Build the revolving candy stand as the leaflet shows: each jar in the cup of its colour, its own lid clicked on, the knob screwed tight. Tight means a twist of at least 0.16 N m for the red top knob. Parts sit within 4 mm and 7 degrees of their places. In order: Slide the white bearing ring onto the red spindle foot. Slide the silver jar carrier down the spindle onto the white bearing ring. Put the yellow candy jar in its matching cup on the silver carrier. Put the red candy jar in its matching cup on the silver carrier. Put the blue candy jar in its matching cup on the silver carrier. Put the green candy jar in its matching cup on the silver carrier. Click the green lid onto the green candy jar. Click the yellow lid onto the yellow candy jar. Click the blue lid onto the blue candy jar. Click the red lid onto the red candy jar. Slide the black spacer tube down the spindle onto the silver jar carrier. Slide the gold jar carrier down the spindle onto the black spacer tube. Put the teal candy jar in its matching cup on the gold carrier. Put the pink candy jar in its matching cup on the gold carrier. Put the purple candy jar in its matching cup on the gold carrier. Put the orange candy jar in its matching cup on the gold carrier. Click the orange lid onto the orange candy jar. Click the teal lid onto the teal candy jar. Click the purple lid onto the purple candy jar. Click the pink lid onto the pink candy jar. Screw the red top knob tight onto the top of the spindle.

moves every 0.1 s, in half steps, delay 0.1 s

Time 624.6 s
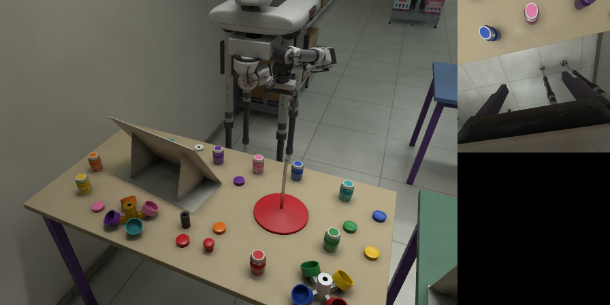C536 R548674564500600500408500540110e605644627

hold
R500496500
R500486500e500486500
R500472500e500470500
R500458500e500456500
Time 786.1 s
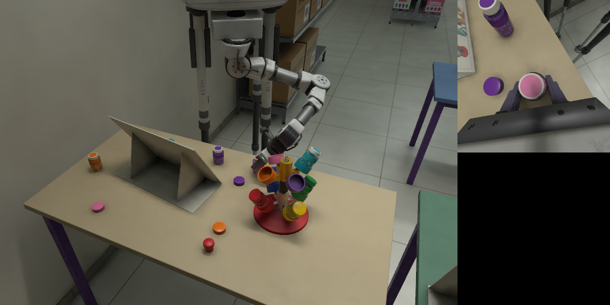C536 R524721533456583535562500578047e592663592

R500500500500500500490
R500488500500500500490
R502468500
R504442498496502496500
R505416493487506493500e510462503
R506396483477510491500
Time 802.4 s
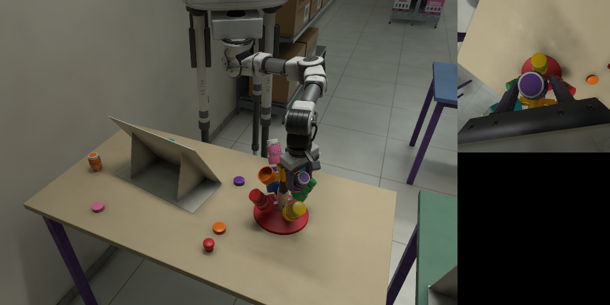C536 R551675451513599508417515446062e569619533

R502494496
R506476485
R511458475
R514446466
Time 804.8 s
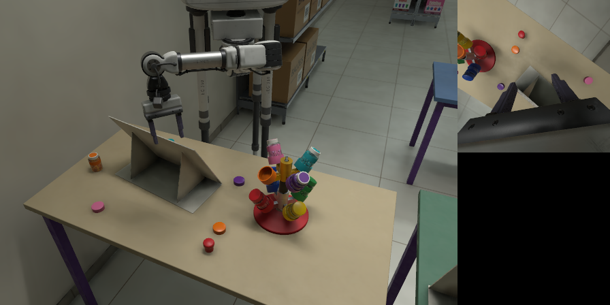C536 R447648473511597480407503463070e528598516

R369522533488510499500
R367522538488510499500
R366524546488510499500
R371526553488508499500
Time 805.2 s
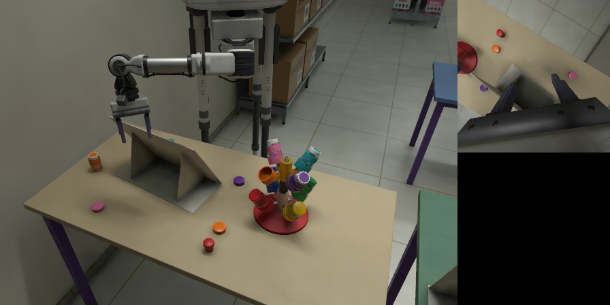C536 R416653482510595470405500470070e500603511

R376526561488508499500
R381526566488508499500
R384528574490510499500
R387530582490510497500
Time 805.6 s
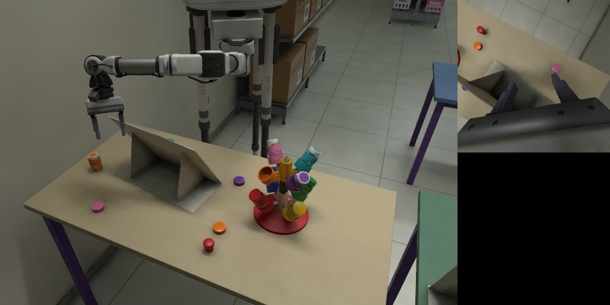C536 R395658493509592463403499475070e483604514

R392534589490508497500
R398540592488508499500
R408548591488508499500
R416556590490508499500e410526555
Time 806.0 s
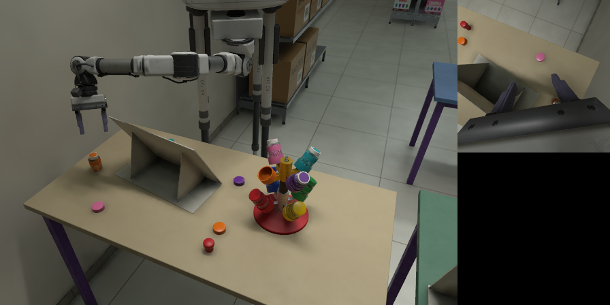C536 R371667514508589454402499481070e455609525

R422568588492508497500e410534561
R429582581492506497500
R442600571490506497500
R460614555490506499500
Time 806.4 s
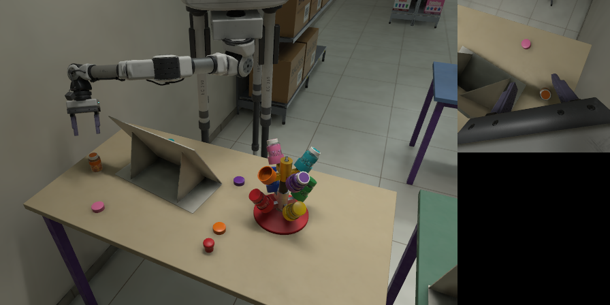C536 R357683531508585448401500485070e438618538

R474616539492506499500
R488590519
R495558509498504500500
R498532502
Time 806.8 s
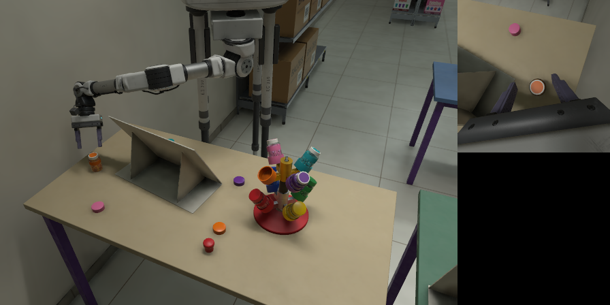C536 R353702536507583445401501488070e433628543

R498518504
R498508502
hold
hold
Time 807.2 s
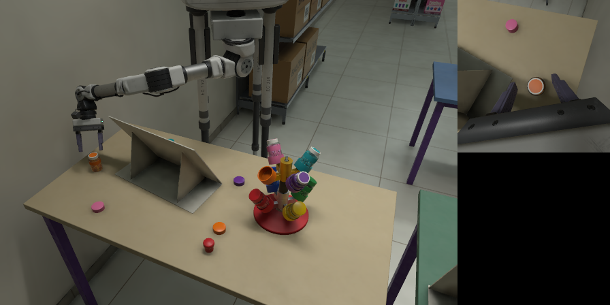C536 R353704536506583445401500489070e432630543

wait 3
R500518500
R502540500
R502560498
R500564496
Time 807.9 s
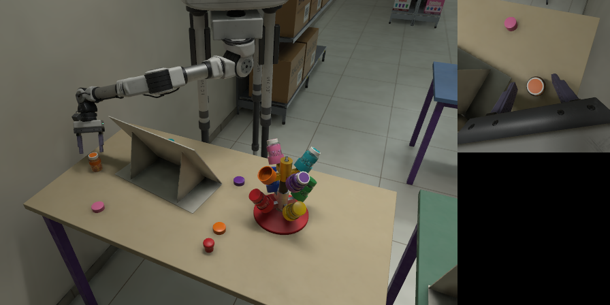C536 R353708536507583445401500489070e432632544

R500556498
R500540500
R498524500
R498514502
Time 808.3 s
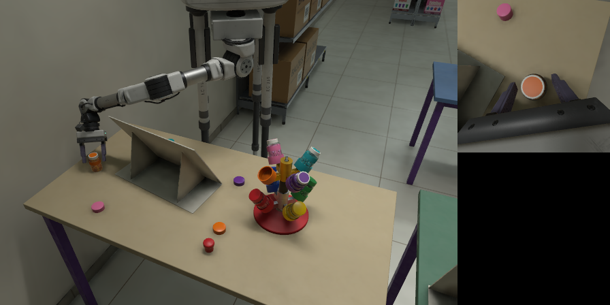C536 R353720536507583445401500489070e431639546

R500508500
R500502500
hold
hold
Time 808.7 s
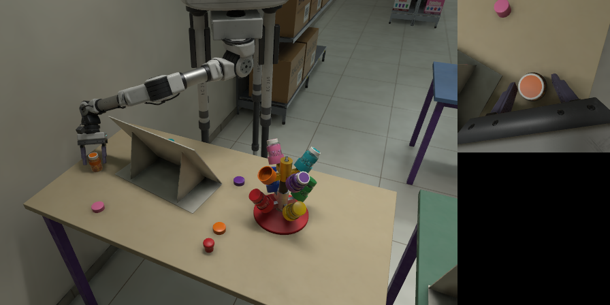C536 R353721536507583445401500489070e431640546

hold
R500500500500500500460
R500500500500500500460
R500500500500500500460
R500500500500500500460
R500500500500500500460
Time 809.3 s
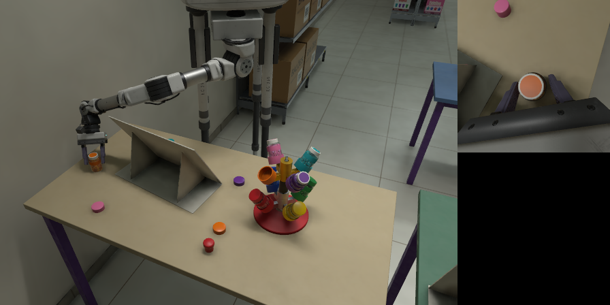C536 R353721536506583445401500489047e430640546

R500500500500500500490
R500496500500500500490
R500476500500500500490
R500450500
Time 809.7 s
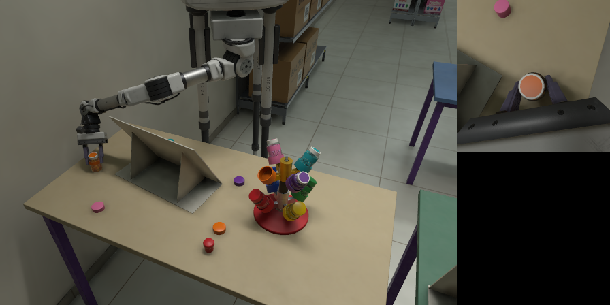C536 R353720536506583445401500489047e431639545

R504418498502500496500
R507394493501502494500
R518380482503504492500
R529376470503504492500
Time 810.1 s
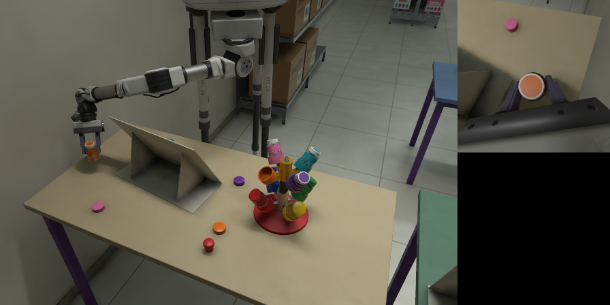C536 R355700535508583445400504491047e434627542

R542380459505502489500
R553390452505504489500
R564404440505504489500
R575418431505504489500
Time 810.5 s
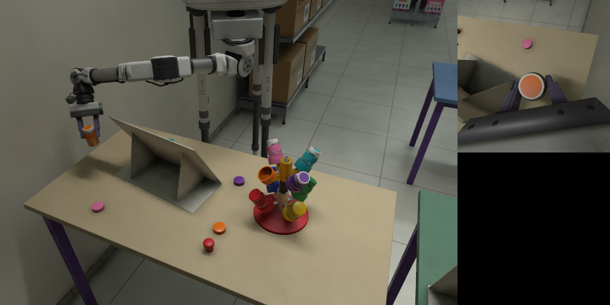C536 R363680527512584447401510494047e441616536

R586434424505504489500
R593446419505504487500
R599454416505504487500
R601458418507504487500
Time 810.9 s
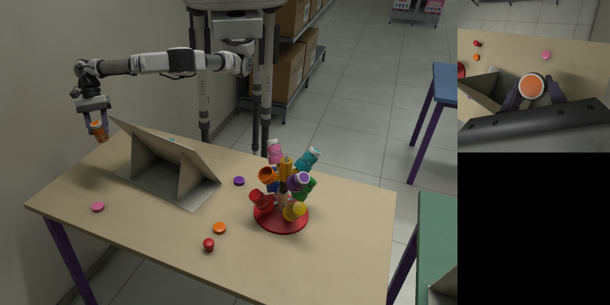C536 R380667511516585450402517497047e457606526

R604462421507504489500
R606464425507504489500
R609468429505504489500
R613472432505506487500e598486479
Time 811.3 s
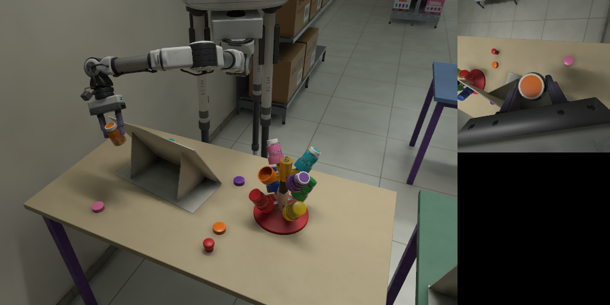C536 R404658493522586453403525502047e481597517

R616474438507506487500e602508474
R620476442507504487500e603506482
R623478449507504489500e604492496
R626480457505504489500e604482508
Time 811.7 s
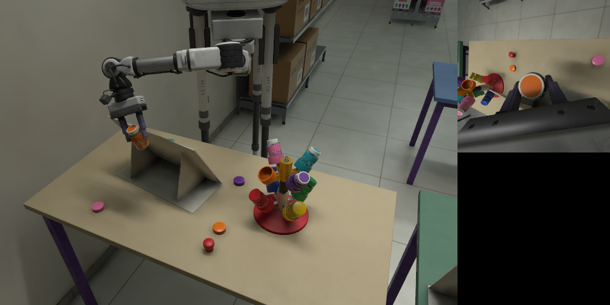C536 R425654482526586455406532506047e497598514

R627484463507504489500
R627488465507504489500
R631494467507504489500e604514512
R633498466507504489500e606526514
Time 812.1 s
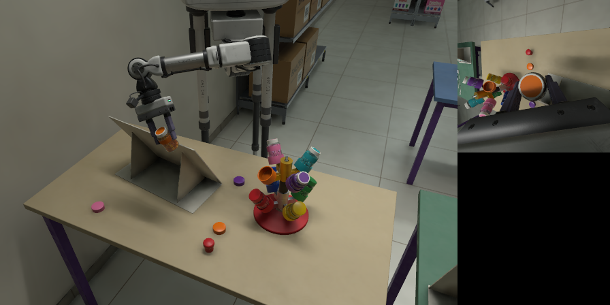C536 R451651474531585458408539511047e518595516

R633504466507504489500e601522522
R631508467507504489500
R627512469505504489500
R626516471505504491500
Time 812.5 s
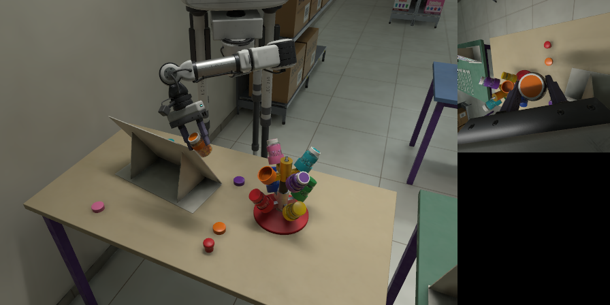C536 R481653466536585461412545517047e544599522

R626522473505504491500
R626528477507504491500
R621538482505504493500
R607546486504502496500
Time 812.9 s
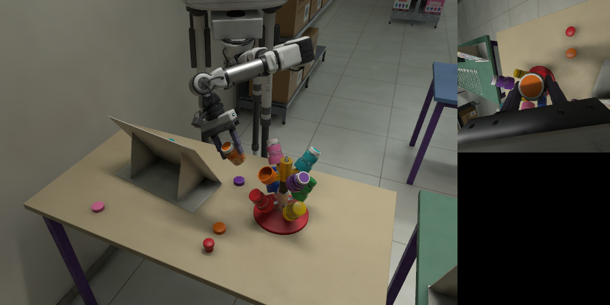C536 R506659461540584464415549521047e559601531

R578542493e545526527
R544532501
R521520504
R512512503
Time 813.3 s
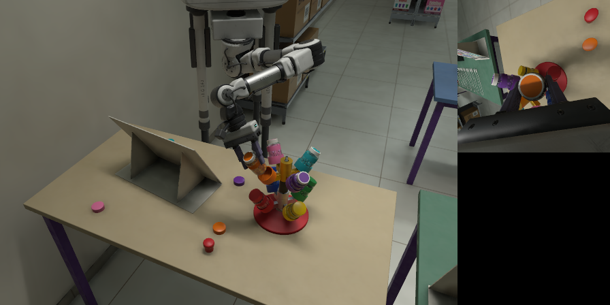C536 R517666460540584464416550522047e566605535

R506506501
hold
hold
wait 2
R500502500
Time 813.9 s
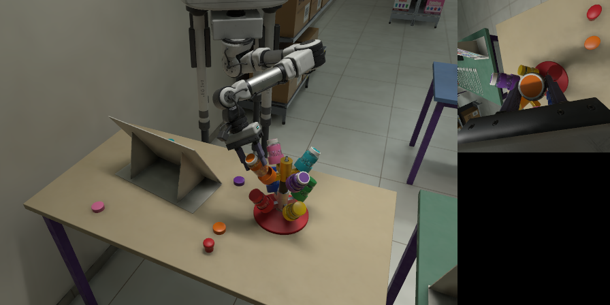C536 R518666460540584464416550522047e566605535

R502506502
R506510503
R506510503
R506510503
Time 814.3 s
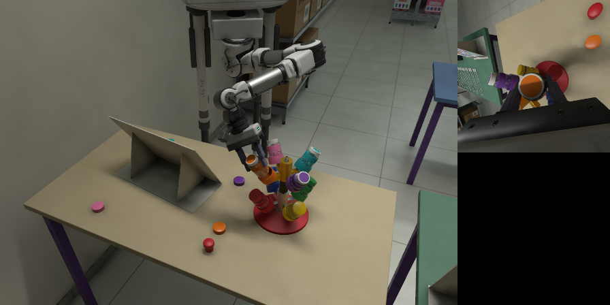C536 R519668460540584464416550522047e567606536

R506508503
R506508503
R506508503
R506510501
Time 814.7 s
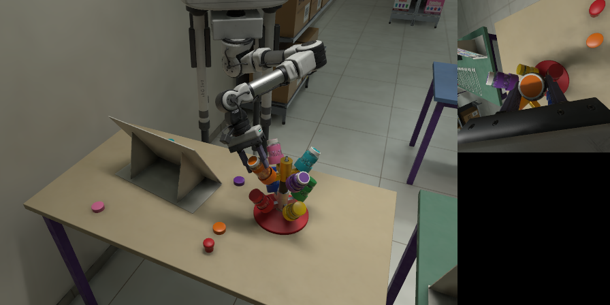C536 R520670461540584464416550522047e568606536

R506510501
R506508501
R506508501
R506508501
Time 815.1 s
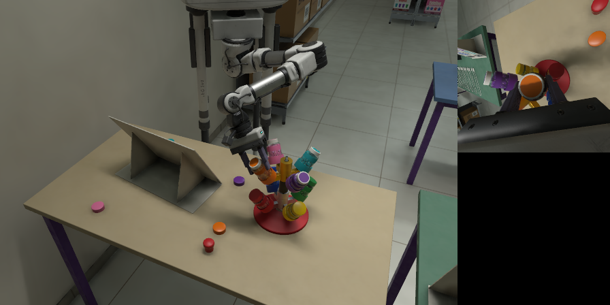C536 R522672461540584464416550521047e569607537

R506508501
R506508501
R504510504
R504510504
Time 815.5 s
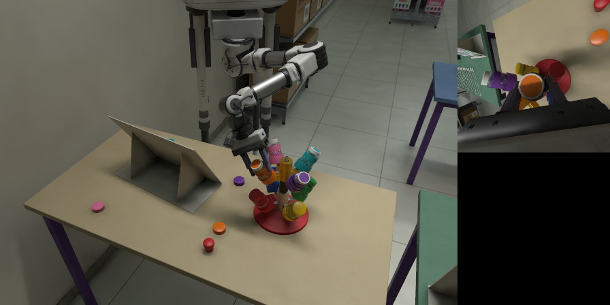C536 R523674462540584464416550521047e569608537

R504508504
hold
hold
R500502500500500500515
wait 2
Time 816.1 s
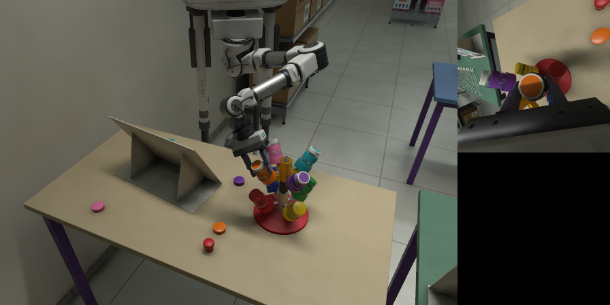C536 R523674462541584463416550521047e570608538

hold
R502502500
R494490499
R483474494
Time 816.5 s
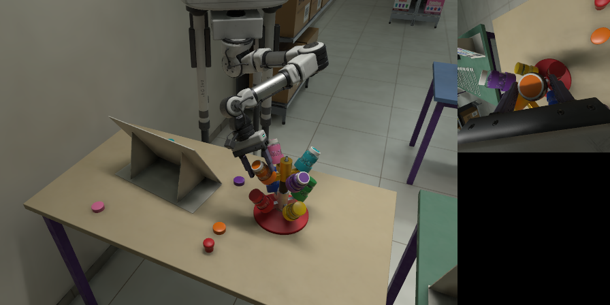C536 R523675462541584464416550521062e570608538

R473456489
R468448488
R462454482500498502500
R457470479499492508506
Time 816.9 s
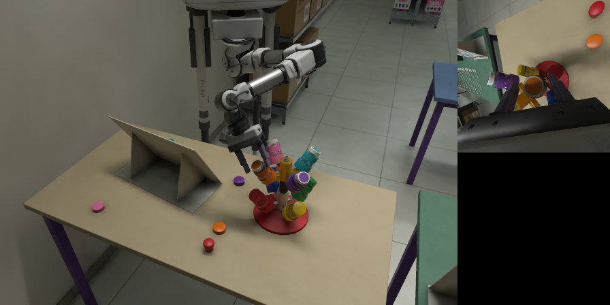C536 R519667460540584463416550521062e567605536

R442494467496484517500
R422518455495474525500e453536445
R413544458496468531500e453554441
R417566475496464533500
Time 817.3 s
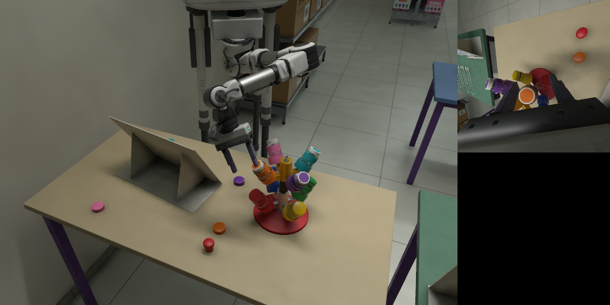C536 R505666453534588467408538508068e556610525

R435584493496462535500
R450598504496462535500
R462606504498462534500
R470608503500464532500
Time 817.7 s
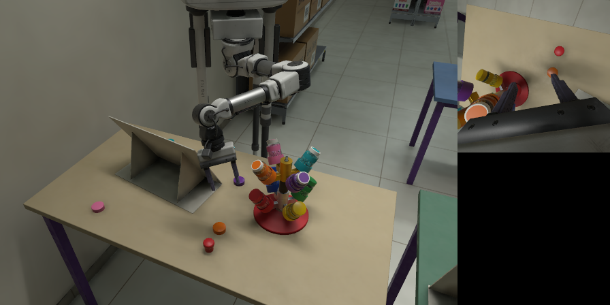C536 R493681451522593472403519485068e554620520

R480592500501470524500
R486568500502480516500e504556500
R490538501501490510500
R496516500
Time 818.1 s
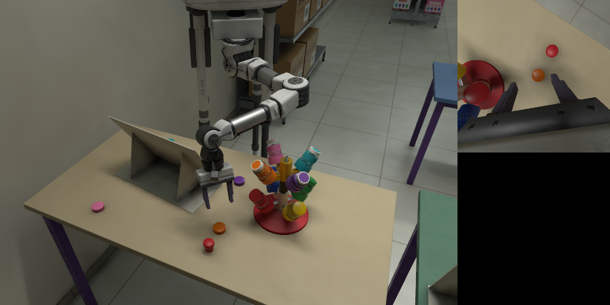C536 R488700452511596476406502465068e554633519

hold
hold
hold
hold
Re492444497
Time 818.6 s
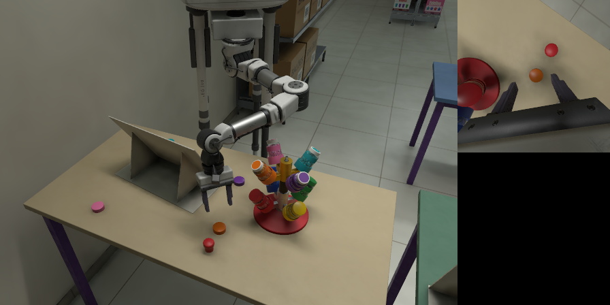C536 R488702452509597476407500464068e554636519

Re485416496
Re479410496
Re476420499
Re470422499
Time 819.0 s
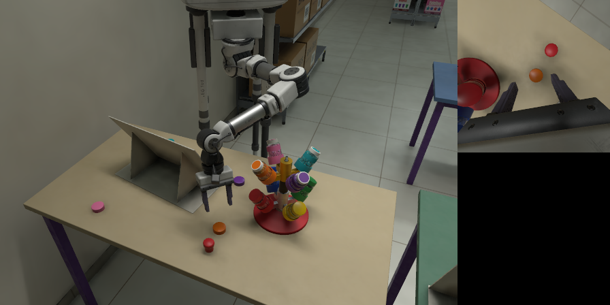C536 R488702452510597476407500464068e552623519

R500500500e466428500
Re462432500
Re464440502
hold
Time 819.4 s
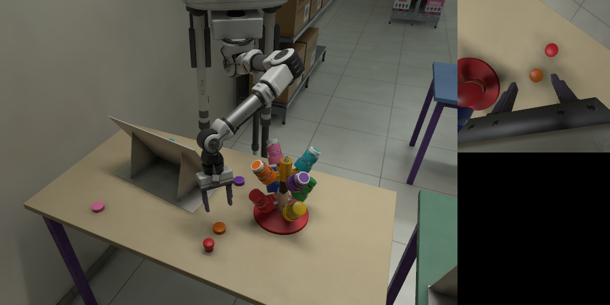C536 R488702452510597476407500464068e545608519

hold
hold
hold
R500516500e505520495
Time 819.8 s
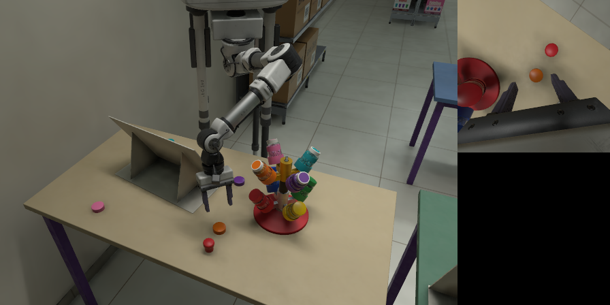C536 R488702452509597476407500464068e542604519

R500538500e511542491
R498564500e506554485
R498574498
R498560500
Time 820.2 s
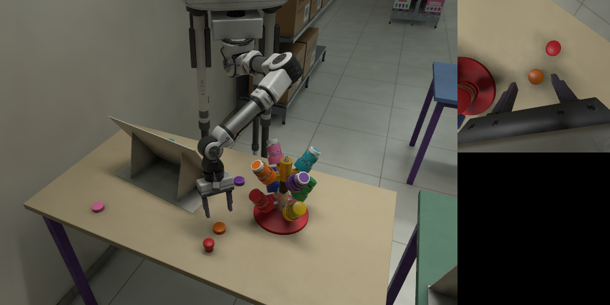C536 R488711452509597477407500464068e544610518

R500538500
R500520500
R500514502
R500508502
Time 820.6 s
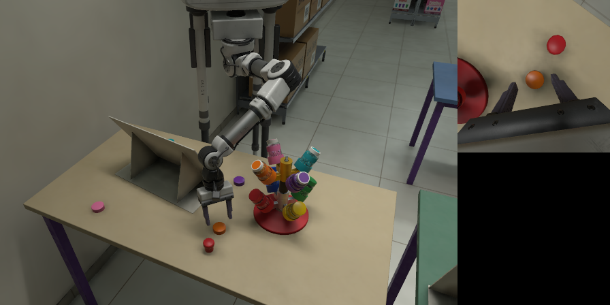C536 R487718452510597476407500464068e543616515

hold
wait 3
R500522498
R502542498
R500548500
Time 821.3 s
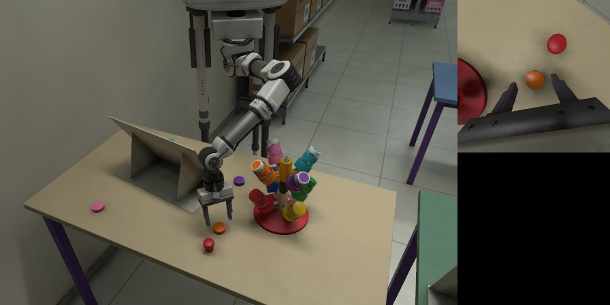C536 R488722452510597476407500464068e542619514

R500536500
R500524500
R500514500
R498508500
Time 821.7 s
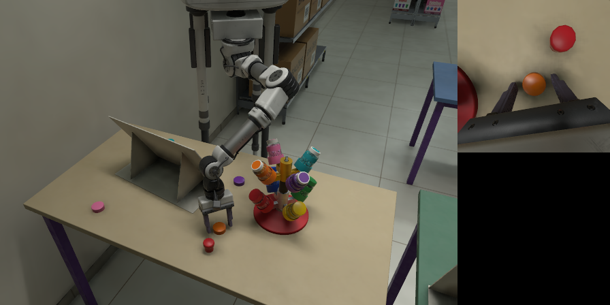C536 R488728452510597476407500464068e541623514

hold
R500500500
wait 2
R500500500500500500460
R500500500500498500460
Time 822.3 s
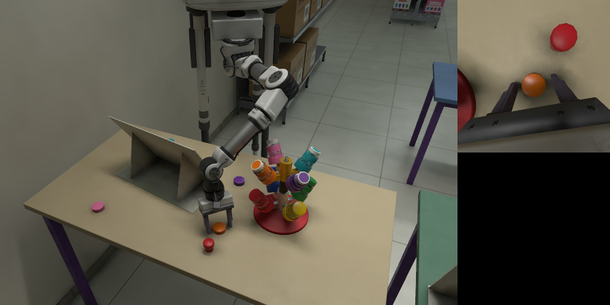C536 R487729452509597476407500464068e541623513

R500500500500498500460
R500500500500500500460
R500500500500500500460
R500500500500500500490
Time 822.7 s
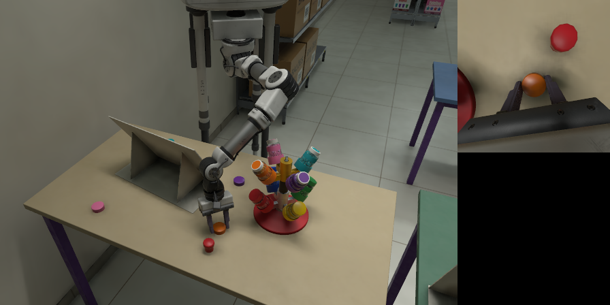C536 R487729452510597476407500463045e541623513

R500488500500500500490
R502466500500502500490
R506432497501506494500
R513400492506514485500
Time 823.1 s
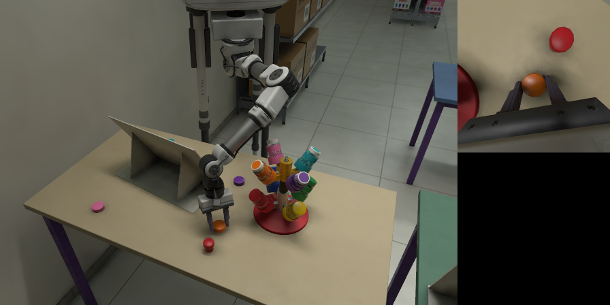C536 R488725452510597476407500464045e542621514

R519378488513520476500
R520368482517526472500e485450508
R522364481519530470500e487464506
R527364487521530469500e488474503
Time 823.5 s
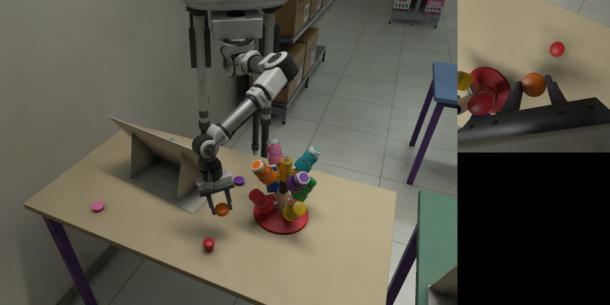C536 R492697448524595483404521482045e539608516

R538366502523530469500e497476506
R555376520525530469500e512474515
R571392538525528471500e531478523
R578410551523524473500e538468534
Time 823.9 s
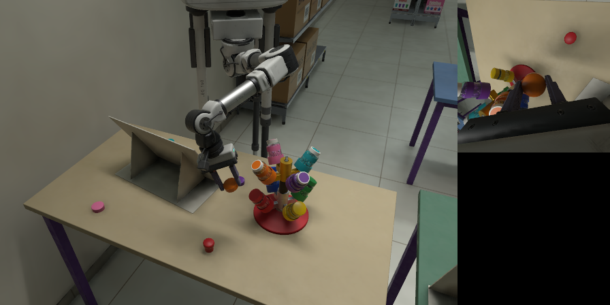C536 R500674450539592489408539504045e540604518

R574434550520520478500e534468534
R555462538516514484500
R535486524511508491500
R524498513
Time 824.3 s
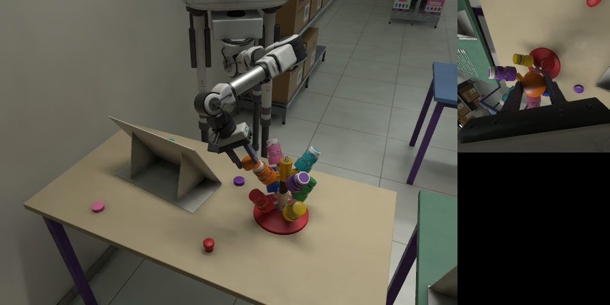C536 R513662459550586495416550522045e548598525

R515498508
hold
hold
hold
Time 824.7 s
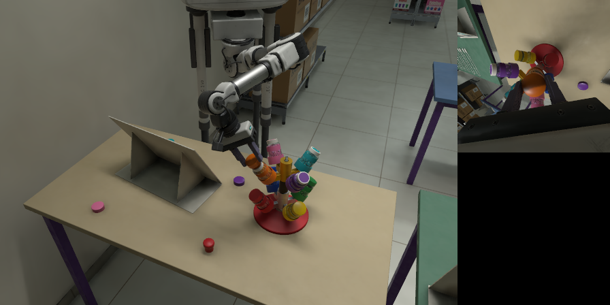C536 R515662460550586495416550522045e549597526

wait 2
R502502500
R504508500
R506510501
R506512501
R506510501
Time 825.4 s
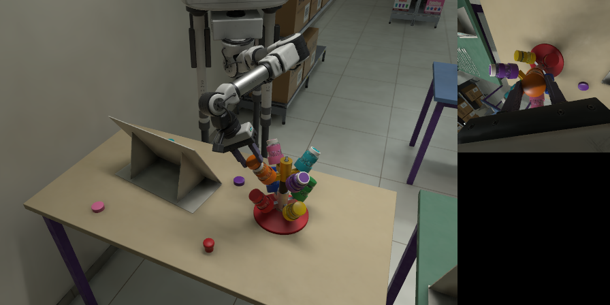C536 R516663460550586495416550522045e550598526

R506510501
R506510503
R509510505
R508510503
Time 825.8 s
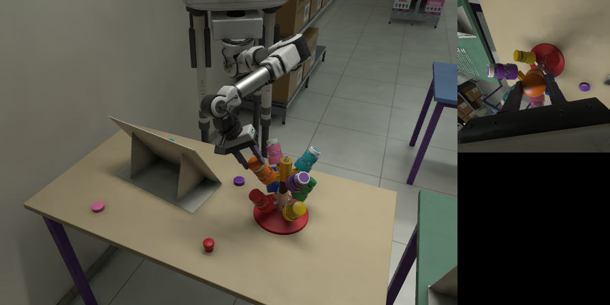C536 R517665461550586495416550522045e551598526

R508510503
R506512503
R506510503
hold
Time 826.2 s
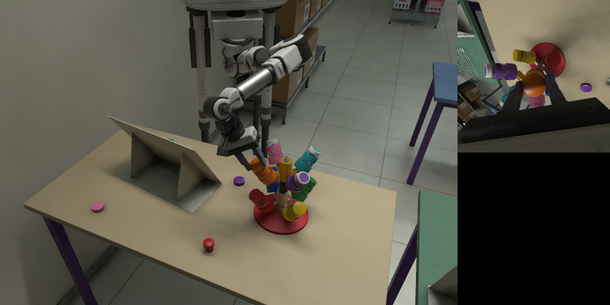C536 R519667461550586495416550522045e552599527

hold
R500500500500500500500
hold
hold
hold
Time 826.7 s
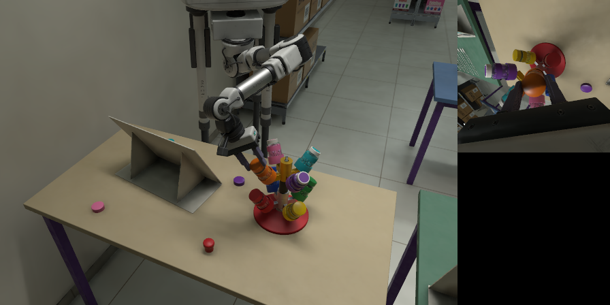C536 R519667462550586495416550522045e552599527

R500500500
hold
hold
hold
R500500500500500500515
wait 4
